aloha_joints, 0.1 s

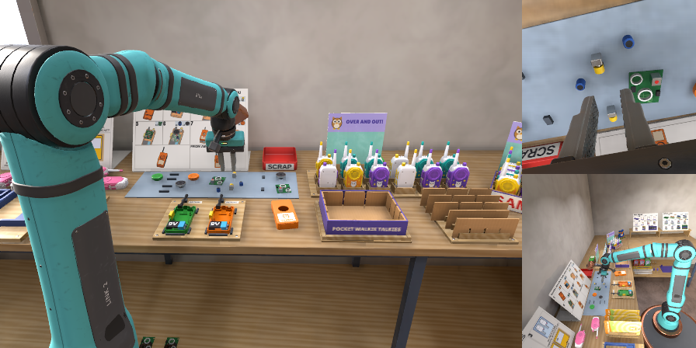R joints -41 -1 110 4 58 -18, 523 417 73, 13 19 -97, -84 55 0, 24. Base. Camera 97 -479 523, 47 77 -43, 85 -53 -2
[-0.713, -0.013, 1.919, 0.071, 1.010, -0.311, 0.21, 0.000, 0.000, 0.000]

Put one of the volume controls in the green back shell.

[-0.721, 0.052, 1.873, 0.113, 0.891, -0.338, 0.21, 0.000, 0.000, 0.000]
